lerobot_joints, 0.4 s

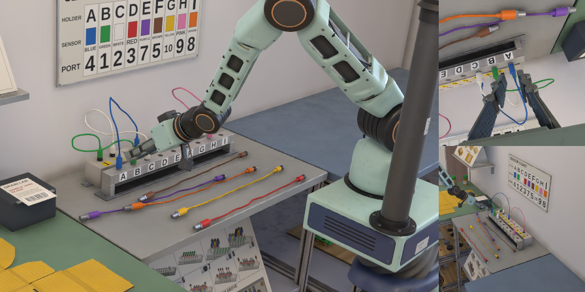R joints -66 42 -40 127 18 -25 25, 568 199 130, 79 1 -62, -1 100 1, 26. Torso joints 352. Base. Camera -614 1305 855, 59 -70 -39, -74 -67 9
{"j1.pos": -66.3, "j2.pos": 42.4, "j3.pos": -39.7, "j4.pos": 127.5, "j5.pos": 18.1, "j6.pos": -24.9, "j7.pos": 25.1, "grip.pos": 19, "t1.pos": 352.2, "forward.pos": 0.0, "left.pos": 0.0, "turn_left.pos": 0.0}

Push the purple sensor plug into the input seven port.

{"j1.pos": -61.0, "j2.pos": 34.6, "j3.pos": -38.9, "j4.pos": 127.6, "j5.pos": 5.4, "j6.pos": -13.1, "j7.pos": 17.8, "grip.pos": 22, "t1.pos": 352.2, "forward.pos": -0.1, "left.pos": 0.0, "turn_left.pos": 0.0}
